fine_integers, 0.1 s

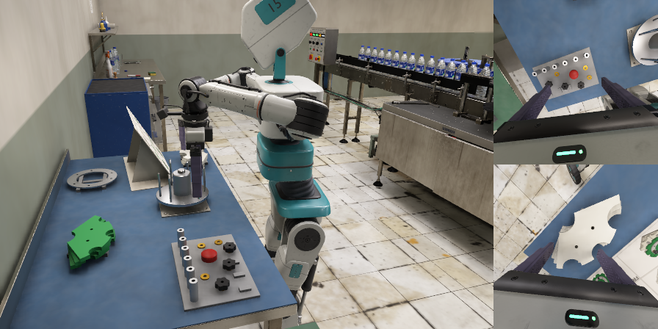R 411 -450 84, 0 0 -100, 65 76 0, 110. L 360 387 255, 0 0 -100, 0 -100 0, 128. Base. Camera 324 1375 699, -9 -92 -37, -100 10 1
41081,-44975,8426,-10957,-29408,17,11000,35973,38740,25504,31371,30,6,12800,0,0,0

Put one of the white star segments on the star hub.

41174,-44971,7926,-10974,-29474,36,11000,35961,38755,25492,31371,29,-2,12800,-14,0,2
